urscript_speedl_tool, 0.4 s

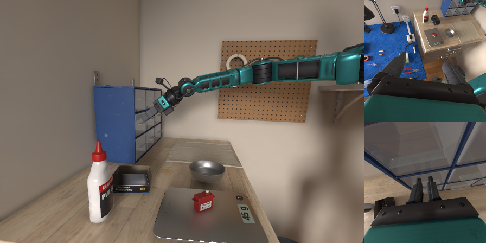R -148 104 692, -79 60 11, 14 0 99, 16. L 384 -144 59, -65 67 36, 51 4 86, 94. Camera 282, 0 17 99, 100 -3 0

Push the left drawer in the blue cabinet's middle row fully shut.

speedl(in_tool([-0.022, 0.000, -0.139, 0.00, -0.01, 0.00]), a=5) # right
rq_move(132) # right
speedl(in_tool([0.000, 0.000, 0.000, 0.00, 0.00, 0.00]), a=5) # left
rq_move(0) # left
